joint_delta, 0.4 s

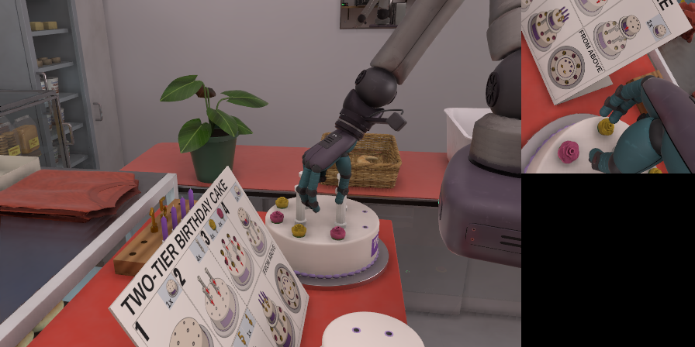R joints 72 43 46 130 24 14 -110, 372 -66 174, 0 -5 -100, 64 77 -4, 40, tips 15 19 124, 23 74 126, 7 74 126, -10 41 63, -22 40 58. Torso joints 866. Base. Camera 107 727 539, 43 -83 -35, -89 -45 -2

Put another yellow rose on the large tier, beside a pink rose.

R359463505437634360680501t500500500i500500500m500500500r500500503l501500502
